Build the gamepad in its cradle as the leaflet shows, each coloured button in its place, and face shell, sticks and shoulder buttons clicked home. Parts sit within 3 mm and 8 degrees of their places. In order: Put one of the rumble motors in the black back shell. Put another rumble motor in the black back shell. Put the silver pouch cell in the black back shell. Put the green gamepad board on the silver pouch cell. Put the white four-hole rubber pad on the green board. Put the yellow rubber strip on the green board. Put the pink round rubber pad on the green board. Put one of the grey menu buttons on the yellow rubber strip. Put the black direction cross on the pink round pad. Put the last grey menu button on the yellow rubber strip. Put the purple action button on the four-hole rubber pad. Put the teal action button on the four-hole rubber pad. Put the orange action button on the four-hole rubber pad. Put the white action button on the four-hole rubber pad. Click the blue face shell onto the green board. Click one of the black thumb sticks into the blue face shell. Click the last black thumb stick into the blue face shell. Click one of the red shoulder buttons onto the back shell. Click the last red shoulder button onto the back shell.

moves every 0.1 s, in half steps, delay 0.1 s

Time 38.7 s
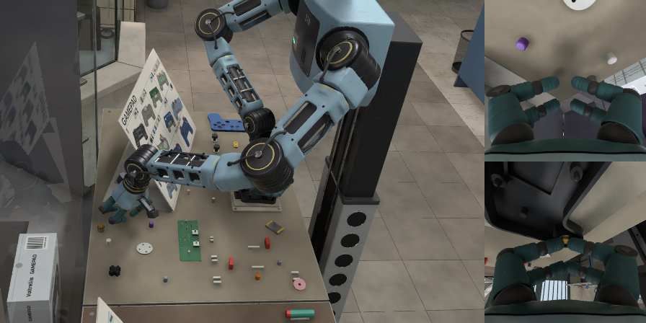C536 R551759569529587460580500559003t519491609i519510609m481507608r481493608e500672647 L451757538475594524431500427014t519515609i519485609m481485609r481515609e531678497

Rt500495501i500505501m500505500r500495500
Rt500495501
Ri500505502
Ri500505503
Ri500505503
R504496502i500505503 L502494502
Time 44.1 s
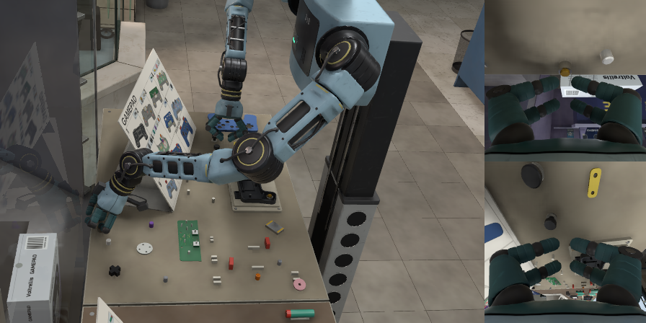C536 R516753625498594466600501495012t519486609i519514609m481514609r481487609e522656705 L433761532450587495510500401014t519515609i519485609m481485609r481515609e527684510

L502508500
hold
hold
hold
Lt500495500i500505500m500505500r500495500
hold
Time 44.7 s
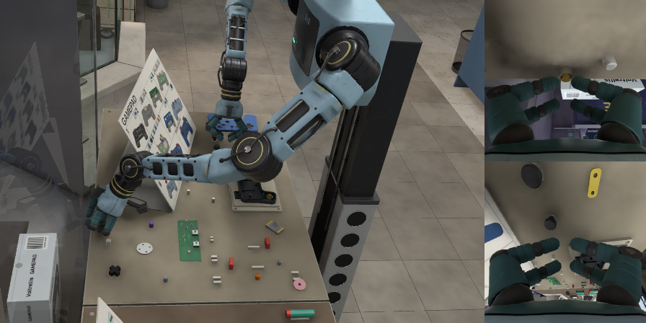C536 R516753625498594466600501495012t519486609i519514609m481514609r481487609e522656705 L433762532450587495510500401012t519514609i519486609m481486609r481514609e527684511

Lt500495500i500505500m500505500r500495500
Lt500495500i500505500m500505500r500495500
Lt500500499i500500499m500505500r500495500
L502500498i500500499m500505500r500495500
Lt500497498i500503498m500500499r500500499
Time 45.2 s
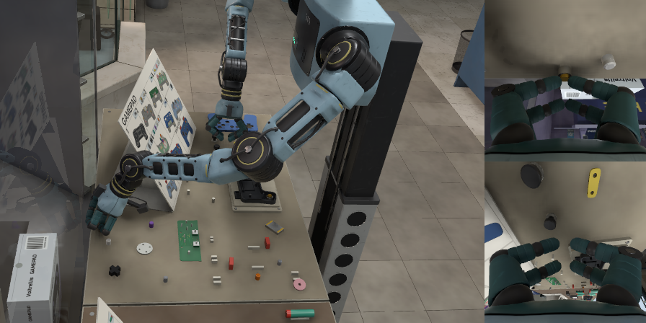C536 R516753625498594466600501495012t519486609i519514609m481514609r481487609e522656705 L433762532450587495510500401007t519511610i519488610m481493609r481507609e527684511

Lt500496498i500505497m500502498r500498498
Lm500502497r500498497
Lt500496498i500506497
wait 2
L502498498
L502494498
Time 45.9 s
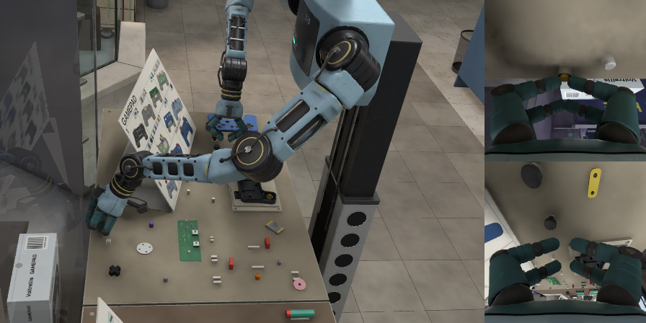C536 R516753625498594466600501495012t519486609i519514609m481514609r481487609e522656705 L433762532450587495510500401006t519510610i519488610m481493608r481506608e527684511

L502488498
L508476497
L519464494500502500500
L544458489500504500500
L575460480500510500500
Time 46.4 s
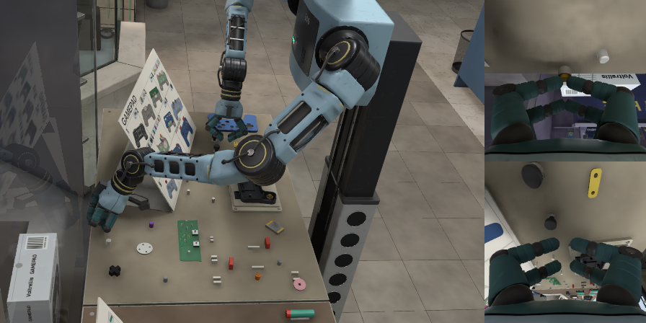C536 R515753625498594466600500495012t519486609i519514609m481514609r481487609e522656705 L435758531450587495510500400003t519509609i519490609m481493608r481506608e528684508

L605470476500514500500
L630482475500518500500
L639492482500520500500t500498499m500502499r500498499
L640498494500522500500
L632498509500522498500
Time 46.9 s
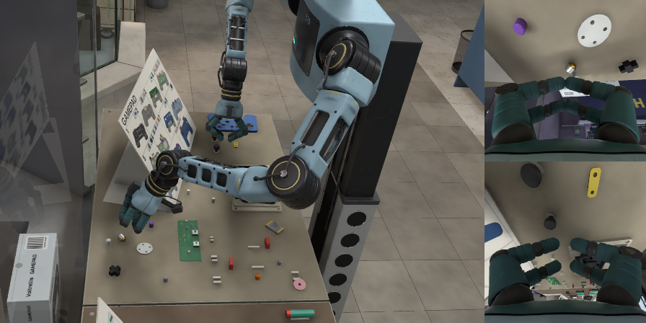C536 R516753624498594466600500495012t519486609i519514609m481514609r481487609e522656705 L460753527449586500498499400000t519507608i519493607m481493608r481506608e548681487

L624500522500524498500i500502499
L615500535502522498500
L610500545502522498500
L603500554500522498500t500499500m500503499r500497499
L595500563500524500500
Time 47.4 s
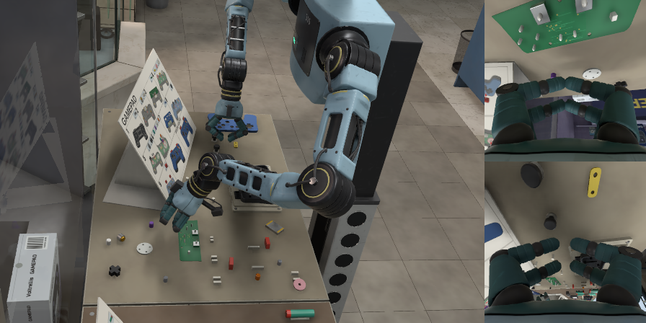C536 R516753625498594466600500495012t519486609i519514609m481514609r481487609e522656705 L483753534451587508482499402000t519506608i519493607m481494608r481506608e561677479

L590500575500524500500e520504498
L585500582500522500500
L580500590500522500500t500498499
L578500593500522498500
L574498597502522498500
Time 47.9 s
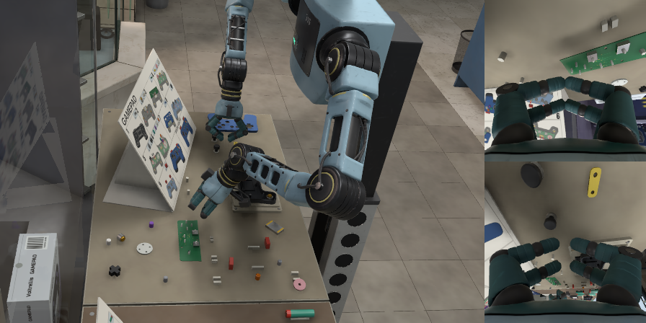C536 R516753625498594466600500495012t519486609i519514609m481514609r481487609e522656705 L501753551453587516467499406000t519506608i519493607m481494608r481506608e564680481

L571496601502522500500i500502499m500503498
L569498604502522500500r500497498
L566500608500522500500
L566500608500522500500
L568498608500522500500
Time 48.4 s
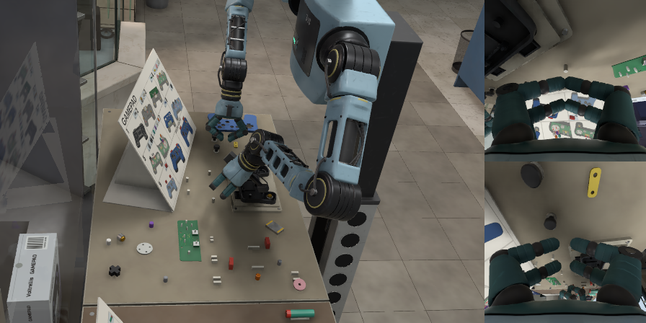C536 R516753625498594466600501495012t519486609i519514609m481514609r481487609e522656705 L513753571455587522454499411000t519506608i519493608m481494608r481506608e565688488

L570498607500522500500
L573498605500522500500
L573498601500522500500
L575498597502522500500
L576498589502522498500
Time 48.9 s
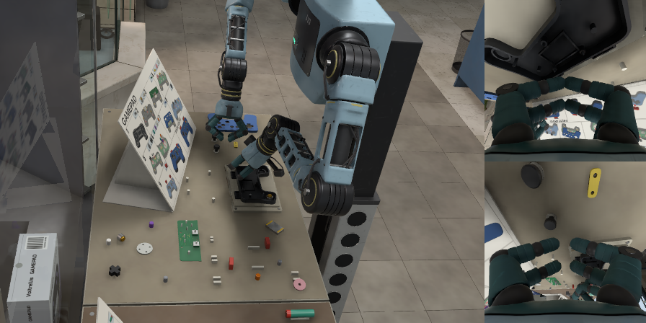C536 R516753625498594466600501495012t519486609i519514609m481514609r481487609e522656705 L529753595460587529440499420000t519506608i519493608m481494608r481506608e567698504

L574498579502520498500
L563498562500518500500
L549500544500514500500
L531502528
L517504512
